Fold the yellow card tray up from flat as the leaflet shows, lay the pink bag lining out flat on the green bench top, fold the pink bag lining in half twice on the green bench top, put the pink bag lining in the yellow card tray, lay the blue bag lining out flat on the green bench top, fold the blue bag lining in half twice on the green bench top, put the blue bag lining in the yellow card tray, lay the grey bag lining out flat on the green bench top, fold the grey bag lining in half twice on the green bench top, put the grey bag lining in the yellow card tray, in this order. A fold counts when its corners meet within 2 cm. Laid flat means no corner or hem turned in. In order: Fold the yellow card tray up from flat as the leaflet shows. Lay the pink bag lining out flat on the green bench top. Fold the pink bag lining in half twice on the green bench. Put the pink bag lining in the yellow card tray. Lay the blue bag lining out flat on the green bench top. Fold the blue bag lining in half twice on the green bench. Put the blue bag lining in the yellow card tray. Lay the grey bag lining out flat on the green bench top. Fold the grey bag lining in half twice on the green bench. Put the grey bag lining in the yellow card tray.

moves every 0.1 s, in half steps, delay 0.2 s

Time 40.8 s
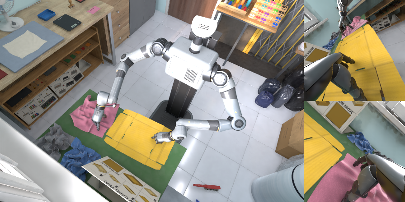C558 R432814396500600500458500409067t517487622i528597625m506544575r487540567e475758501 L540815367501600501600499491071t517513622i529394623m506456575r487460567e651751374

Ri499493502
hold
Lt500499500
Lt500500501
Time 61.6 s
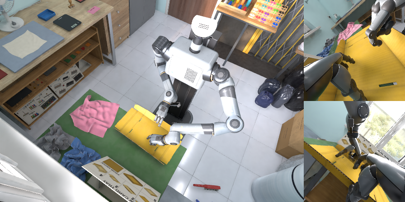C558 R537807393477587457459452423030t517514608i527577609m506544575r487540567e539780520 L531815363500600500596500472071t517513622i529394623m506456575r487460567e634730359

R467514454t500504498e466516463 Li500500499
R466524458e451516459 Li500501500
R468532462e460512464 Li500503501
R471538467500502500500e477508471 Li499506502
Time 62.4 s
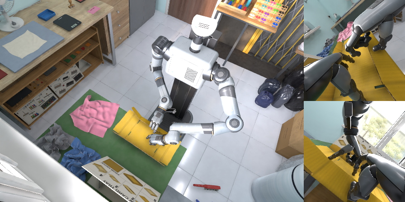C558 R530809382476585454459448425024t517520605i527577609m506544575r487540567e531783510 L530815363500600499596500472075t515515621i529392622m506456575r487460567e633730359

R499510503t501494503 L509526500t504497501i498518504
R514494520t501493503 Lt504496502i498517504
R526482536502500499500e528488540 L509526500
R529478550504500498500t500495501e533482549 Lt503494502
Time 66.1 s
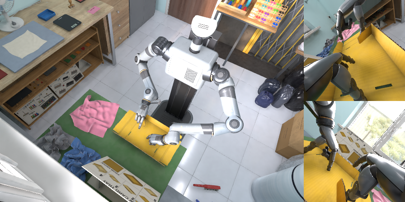C558 R507798390480587454466450420052t516500624i528593625m506544575r487540567e502774518 L530815363500600500596500472071t517513622i529394623m506456575r487460567e633730359

R414460470500490500500t500499500
R412482447500486500500e426460467
R414500433502482499500e426458454
R413508427502480499500e434460447 Lt500492503
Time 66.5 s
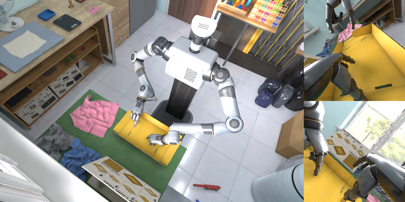C558 R492787387482586453470450419052t516500624i528593625m506544575r487540567e488766516 L530815363500600500596500472071t517512622i529394623m506456575r487460567e634730359

R413510427499480498500e442460444
R414508428499482498500e444456440
R416510428500482500500e448450434
R415514426500482500500e453448427
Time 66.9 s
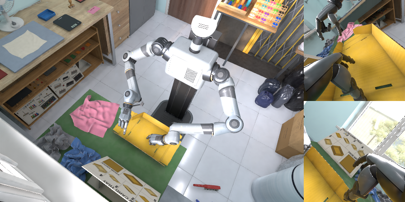C558 R474789372490587451482450415053t516499624i528593625m506544575r487540567e474757504 L530815363500600500596500472070t517512622i529394623m506456575r487460567e634730359

R420526432500482500500e464452426 Lt501493502
R441556453500488500500e488488439
R470582479500494500500 Lt501494502
R509572518500496500500 Lt500494502
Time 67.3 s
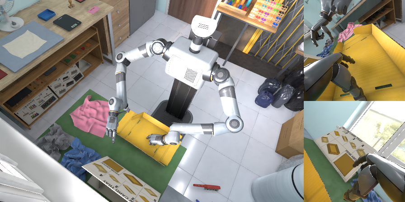C558 R457792358496587450493450414053t516499624i528593625m506544575r487540567e467748489 L530815363500600500596500472070t517512621i529395623m506456575r487460567e634730359

R538538550 Lt500495501
R556504564 Lt500498500
R565484560 Lt499501499
R577478540t501500500 Lt499505498
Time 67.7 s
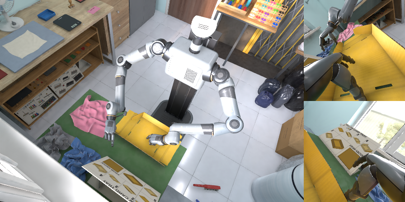C558 R461804364497587450495450413052t516500624i528593625m506544575r487540567e472755497 L530815363499600500596501472070t517511621i529395623m506456575r487460567e634730359

R587478515 Lt499506498
R591484485
R586494462
R571506441
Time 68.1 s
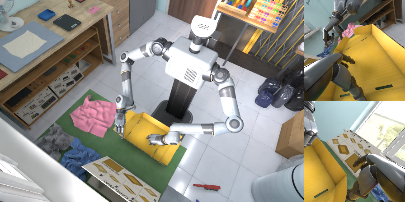C558 R478798371497587450495450414052t517500624i528593625m506544575r487540567e478761504 L530815363498600501596502472073t516516619i529396624m506456575r487460567e634730359

R553508436
R514482478t501500500
R478450528
R464442562500504500500e462448563
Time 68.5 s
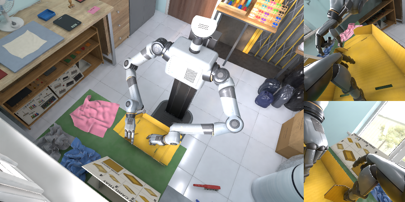C558 R492798360497587450495450413053t517499624i528593625m506544575r487540567e481766495 L530815363498600501596502472075t516518619i529396624m506456575r487460567e634730359

R470454575500508500500
R484478586502514499500
R494498592502518499500t499500500
R496506597500520500500
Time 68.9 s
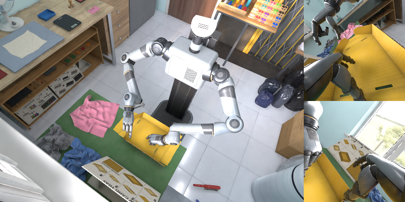C558 R485787374495586450491450414053t517499624i528593625m506544575r487540567e478758510 L530815363498600501596502472075t516518618i529396624m506456575r487460567e634730359

R497508599500520500500
R496508597500520500500
R496508589500518500500 Lt501500500
R498506555502512499500
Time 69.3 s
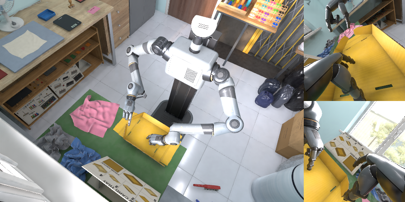C558 R484787396488587451479450416053t517499623i528593625m506544575r487540567e491758531 L530815363498600501596502472075t516518618i529396624m506456575r487460567e634730359

R498504519
hold
hold
hold
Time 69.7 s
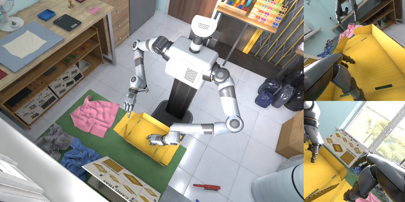C558 R484788406485587452472450418053t516499623i528593625m506544575r487540567e497757538 L530815363498600501596502472075t517518618i529396624m506456575r487460567e634730359

hold
hold
R500502496
hold
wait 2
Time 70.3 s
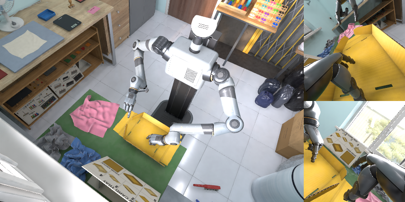C558 R484788406485587453472450418053t516499623i528593625m506544575r487540567e496757538 L530815363498600501596502472075t517518618i529396624m506456575r487460567e634730359

hold
Lt500500501
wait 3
Lt500499500
Lt500498500
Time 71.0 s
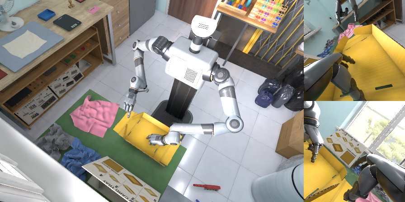C558 R484788406485587453472450418053t516499623i528593625m506544575r487540567e497757538 L530815363498600501596502472076t516519619i529396624m506456575r487460567e634730359

hold
hold
Lt499500500
hold
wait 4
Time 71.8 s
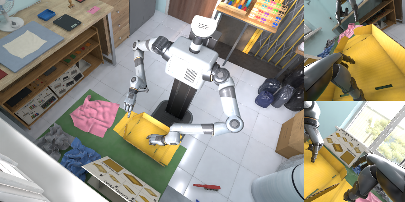C558 R484788406485587453472450418053t516499623i528593625m506544575r487540567e497757538 L530815363498600501596502472076t516518618i529396624m506456575r487460567e634730359

Lt500500501
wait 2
Lt501499500
Lt501498500
hold
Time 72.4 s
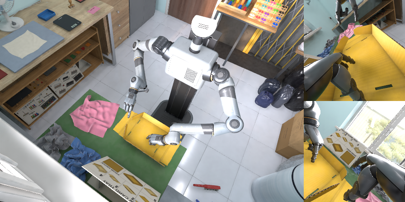C558 R484788406485587453472450418053t516499623i528593625m506544575r487540567e497757538 L530815363498600501596502472077t516519619i529396624m506456575r487460567e634730359

hold
Lt500499500
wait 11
R499506503498502501500
R507526532495504503500
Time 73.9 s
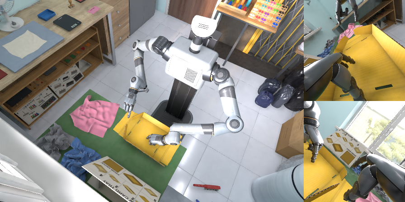C558 R484788406485587453472450418053t516499623i528593625m506544575r487540567e497757538 L530815363498600501596502472075t516518618i529396624m506456575r487460567e634730359

R513550563488506503500
R514572571488506503500
R511586559491506504500
R506600535
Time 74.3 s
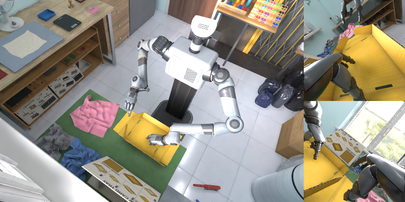C558 R486795415482584448471445422053t516499623i528593625m506544575r487540567e520761546 L530815363498600501596502472075t516518618i529396624m506456575r487460567e634730359

R501602511
R486578485
R474544464
R468510458
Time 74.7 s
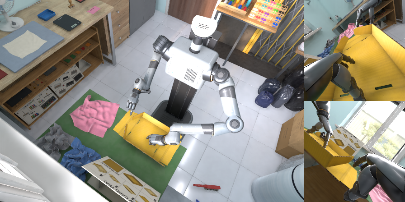C558 R487815421479582446470442424053t516499623i528593625m506544575r487540567e541768539 L530815363498600501596502472075t516518618i529395624m506456575r487460567e634730359

R473478458
R485444469504502498500
R499422480507500496500
R515414480510500497500t501504501e385456525
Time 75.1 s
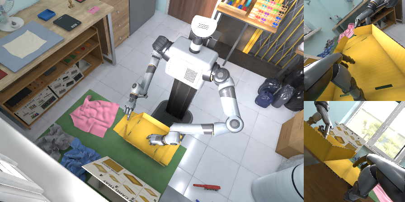C558 R481814413479582447470443424055t516497623i528593625m506544575r487540567e528770537 L530815363498600501596502472075t517518618i529396624m506456575r487460567e634730359

R527418473512500497500e392460506
R541428465511500495500t500506501e408476485
R553440459511500495500t500507501e427494464
R560456455512500497500t500507501
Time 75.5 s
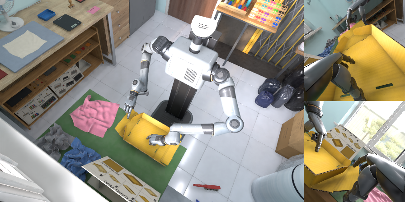C558 R485797409481586452468449420056t517496623i528593625m506544575r487540567e507763539 L530815363498600500596502473075t517518618i529396624m506456575r487460567e634730359

R561472452512500497500t501506501
R562492454
R559508458
R549528467
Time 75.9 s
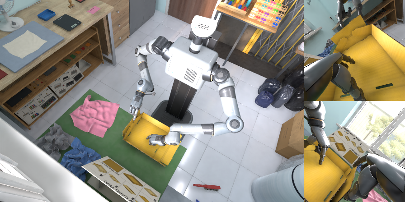C558 R497789400483589458467455417051t516501624i528593625m506544575r487540567e501769527 L530815363498600501596502472075t517518618i529396624m506456575r487460567e634730359

R534536474501500497500
R507512492t506501501
R478484509501500497500t508500501e477484513
R457478521503500496500t509499501e463468525
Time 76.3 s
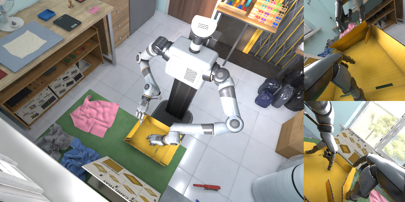C558 R506793395484590460467457416049t511503623i528593625m506544575r487540567e504773522 L530815363498600500596502473075t517518618i529396624m506456575r487460567e634730359

R444486532507500496500t507499500
R441492540515498495500t505499500
R446494544521492492500t503498500
R455490544524488490500t501498500
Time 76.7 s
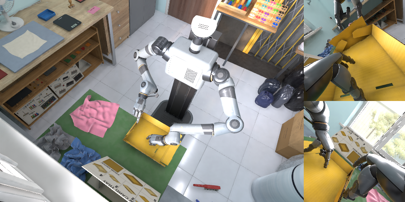C558 R497789400486592463467461414050t520502624i528593625m506544575r487540567e495765528 L530815363498600501596502472075t517518618i529396624m506456575r487460567e634730359

R466490543525486492500t498499500
R482492527518490496500t496499500
R495498507508496498500
hold
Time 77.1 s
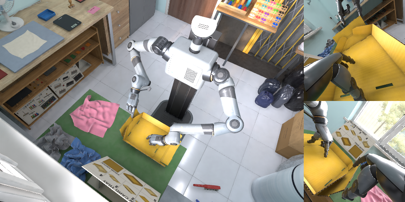C558 R489787411494597478473477406052t520500624i528593625m506544575r487540567e484749533 L530815363498600501596502472075t517518618i529396624m506456575r487460567e634730359

hold
hold
hold
hold
hold
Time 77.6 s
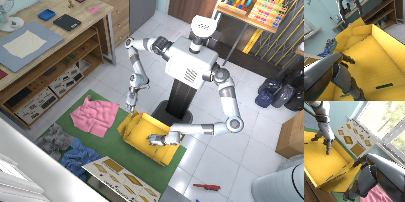C558 R488787411494598480474479406053t518499624i528593625m506544575r487540567e483749533 L530815363498600501596502472075t516517618i529396624m506456575r487460567e634730359

hold
hold
Lt499499500
hold
hold
Lt499499501
hold
hold
hold
Lt500499500
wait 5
Lt501500500
hold
Lt501500501
hold
hold
hold
hold
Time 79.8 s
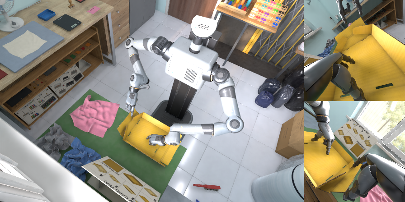C558 R488787411494598480474479406053t518499624i528593625m506544575r487540567e483749533 L530815363498600501596502472076t516518619i529396624m506456575r487460567e634730359

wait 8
Lt500499500
hold
R501496493502498499500t499495500i500505500 Lt500490503
R507484472508486498500t499490498i501510499 Lt500487505i499511502
R513472454517476498500t499489498i501511499 Li499510502
R513464445519472498500t500493498 Lt501490504
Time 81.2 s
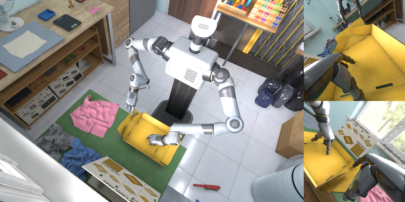C558 R489787410495598481475480405057t517496624i528596625m506544575r487540567e480747529 L530815363498600500596502472073t516516619i529395624m506456575r487460567e634730359

R513462445519472498500i500503499 Li499511502
R516462446519472498500i500501500 Li499512502
R518472445519472498500 Lt501496502
R526500439513474498500
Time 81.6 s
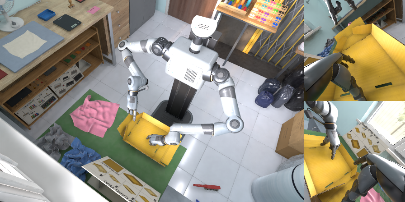C558 R493779399499600494496493400070t517488622i529605624m506544575r487540567e467742510 L530815362499600500596501472071t516513621i529393622m506456575r487460567e634730359

R535530434505476497500 Lt501481506i498525505m500500498r500500499
R540546432502476499500 Lt501465506i497540503m500500497r500500497
R536552436500480500500 L510516502t502453504i496551500
R520570459500488500500 L512482501t502457502i496548498m500500497r500500497
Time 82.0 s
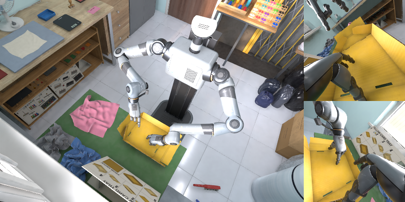C558 R499781387500600502515502401071t517487622i529605624m506544575r487540567e466746492 L530815363499600500596501472070t516512622i529394623m506456574r487460566e634730359

R506584484 L513448500499498494500t503466497i497536494m500500497r500500497e514462493
R499586498 L507416501500494500500t502486496i500508497m500500497r500500497
R498574505 L518414505498486501500t500503498i501493501m500500497r500500497
R501552506 L530440507498476505500t499537500i504461504m500500505r500500505
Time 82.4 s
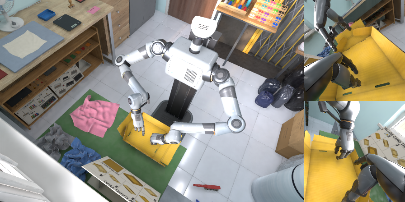C558 R503796379500600503523503403071t517487622i529605624m506544575r487540567e470753488 L531807362502600500596498473000t518465625i524445621m506456570r487459562e637723358

R501530502 L538470506499468507500
R501520497 L542486504502466508500
R499518498 L540488505500466509500
R499516503 L538488506500466509500
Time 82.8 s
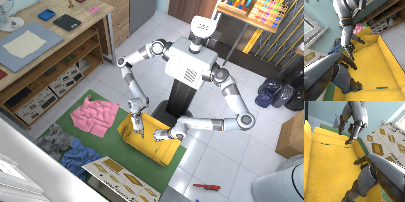C558 R503806380500600502522502403071t517487622i529605624m506544575r487540567e472756489 L538796364498600499600502492044t517494625i527411625m506456574r487460566e650721362

R499516503 L539486508500466509500
R501518502 L541488507499466507500
R500518500 L540490505499466507500
R500516500 L538490506498466510500
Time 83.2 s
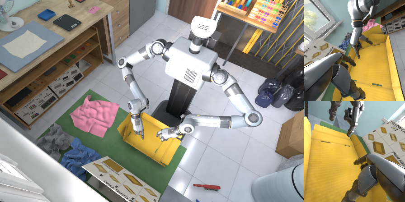C558 R503809380500600502522502403071t517487622i529605624m506544575r487540567e473757489 L546793365492600498598508517052t517501624i528407625m506456575r487459567e662723368

R500516500 L538490506496468511500
R500518500 L537496508494470514500
R500518500 L537504508490470516500
R500518500 L537506507490472516500
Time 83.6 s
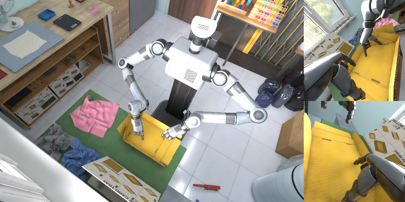C558 R503813380500600502522502403071t517487622i529605624m506544575r487540567e474758489 L554790365486599493590516540053t517501624i528407625m506456575r487459567e672725377

R501522502 L537508507488472517500
R499528503 L535508508488472517500e532524547
R499532503 L531508505490474516500e525522541
R499532503 L518508500494484510500e514514524
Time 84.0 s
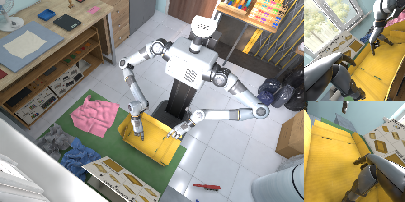C558 R503814380500600499523499403071t517487622i529605624m506544575r487540567e475759490 L562791367476595481577530556053t517501624i528407625m506456575r487459567e680730386

hold
R499532503
hold
Rt501502501 L498502496
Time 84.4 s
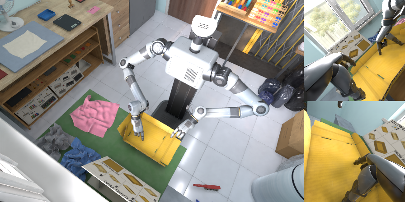C558 R503814379500600498523498403072t517486621i529604624m506544575r487540567e475759490 L565791368472593475569537562053t517501624i528407625m506456575r487459567e682732390

Ri500502499
Rt501503501 L506514513496494506500
L518530538488486512500
R498532505 L524552544486484516500
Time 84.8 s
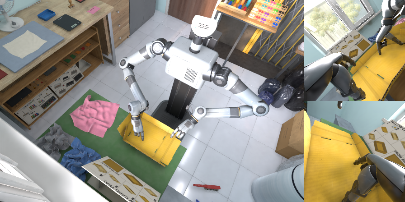C558 R503814379501600498523498403072t517485621i529604624m506544575r487540567e475759490 L566792369471592473568539563053t517501624i528407625m506456575r487459567e682733391

Rt501504501 L514572529488488512500e500562551
L490562489495492507500
L466526448
Rt501504502 L447494428502500499500
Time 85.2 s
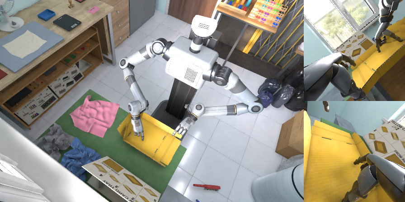C558 R503814380500600498523498403072t517486621i529606623m506544575r487540567e475759490 L568803375466586462557550565053t517501624i528407625m506456575r487459567e683746401

L437476430e456526459
Ri500499500 L427474451e447534459
Ri500498500 L416474474t499499500e434546465
Rt501505502i500496501 L413482500e426554476
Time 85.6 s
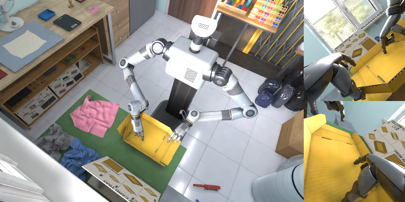C558 R503814379500600498523498403072t517486621i529606623m506544575r487540567e475759490 L556800362467587463558550565053t517501624i528407625m506456575r487459567e674752394

Ri499495502 L415492521e423556488
Ri499493503 L424502541e428556502
Rt501506502i499491503 L438510555e437550513
Ri499490502 L471492532
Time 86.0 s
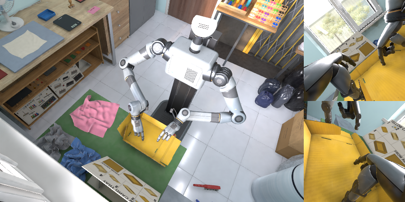C558 R503814379500600498523498403072t517486621i529605624m506544575r487540567e475759490 L538797367467587463558550565053t516501624i528407625m506456575r487459567e658764391

Ri499490502 L512456483t501499499
Rt501507502 L528444438502502499500
Ri499489503 L518452413502508499500t501500500e533442457
Ri499488503 L497474402500514500500e519442453
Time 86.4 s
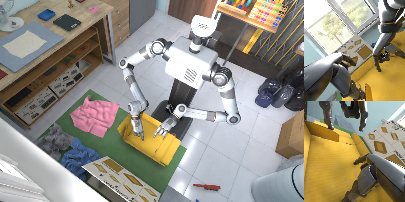C558 R503814379501600498523498403072t517485621i529604624m506544575r487540567e475759490 L538790366467587463558550564052t516500623i528407625m506456575r487459567e658763389

Rt502508502i499486503 L480494394500518500500e503452456
Rt502509503 L472508391500518500500e489464459
L472510391500518500500e481470460
L471510390501520502500e473472462
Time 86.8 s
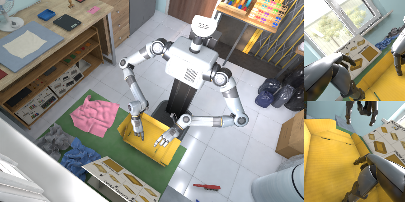C558 R503814379501600498523497403072t517485621i529603624m506544575r487540567e475759490 L535788345463587467565550557052t517500624i528407625m506456575r487459567e658753380

Rt502510503 L471510390501520502500
L469514391500520500500
Rt502510503 L468520393500518500500
Rt502510503 L476544414500514500500
